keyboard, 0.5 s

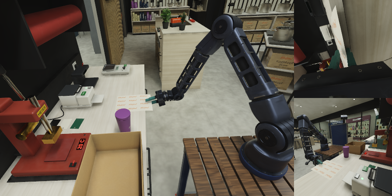R -18 684 926, -97 24 -7, 24 97 2, 21. Camera 1586, -2 57 82, 100 3 0

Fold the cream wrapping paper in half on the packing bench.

> a1 r19 s1 l4 x19
